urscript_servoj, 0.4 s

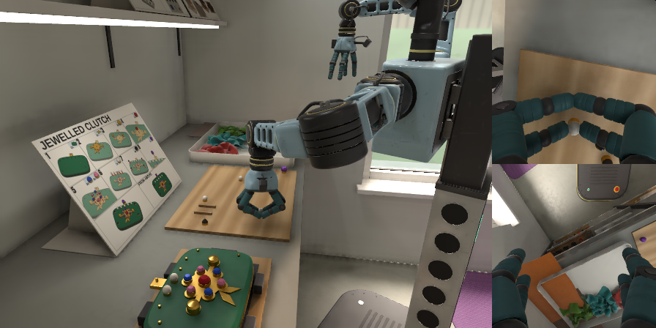R joints -1 140 24 114 -36 85 123, 365 -248 327, 0 0 -100, 0 100 0, 112, tips 19 -66 131, 19 66 131, -19 66 131, -19 -66 131. L joints 90 101 -110 136 -107 84 76, 279 379 27, -9 11 -99, 78 62 0, 0, tips 19 6 108, 19 -7 108, -19 -13 109, -19 13 109. Torso joints 626. Base. Camera -167 1001 476, 58 -73 -36, -78 -62 0
servoj([-0.0161, 2.4509, 0.4190, 1.9890, -0.6304, 1.4808, 2.1499]) # right
rq_move(0) # right
set_thumb([0.019, -0.066, 0.131]) # right
set_index([0.019, 0.066, 0.131]) # right
set_middle([-0.019, 0.066, 0.131]) # right
set_ring([-0.019, -0.066, 0.131]) # right
servoj([1.5728, 1.7547, -1.9187, 2.3767, -1.8617, 1.4691, 1.3271]) # left
rq_move(255) # left
set_thumb([0.019, 0.006, 0.108]) # left
set_index([0.019, -0.007, 0.108]) # left
set_middle([-0.019, -0.013, 0.109]) # left
set_ring([-0.019, 0.013, 0.109]) # left
set_torso([0.626])
set_base([0.000, 0.000, 0.0000])

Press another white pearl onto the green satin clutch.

servoj([-0.0159, 2.4512, 0.4197, 1.9879, -0.6298, 1.4819, 2.1498]) # right
servoj([1.6197, 1.9196, -1.8475, 2.3401, -1.8158, 1.5366, 1.0379]) # left
set_thumb([0.019, 0.004, 0.107]) # left
set_index([0.019, -0.004, 0.106]) # left
set_middle([-0.019, -0.009, 0.106]) # left
set_ring([-0.019, 0.009, 0.106]) # left
set_base([0.000, 0.000, 0.0002])
